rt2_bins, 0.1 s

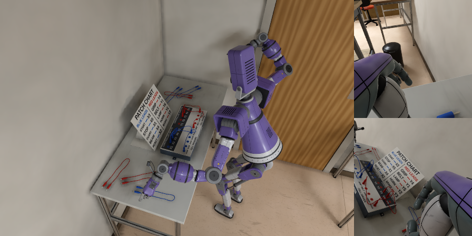R 291 -377 419, 16 21 -96, 58 77 27, 10, tips 17 29 106, 18 65 108, 6 43 74, -10 40 66. L 331 720 55, 44 17 -88, 36 -93 0, 47, tips 15 -5 123, 15 -89 124, 6 -43 74, -10 -40 66. Base. Camera -306 1232 1466, 42 -57 -70, -81 -59 -1

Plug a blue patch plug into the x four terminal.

0 128 128 128 128 128 128 227 128 128 128 128 128 128 128 128 128 128 128 128 134 130 127 128 129 128 132 128 128 128 128 128 128 128 128 128 128 128 128 128 128 128
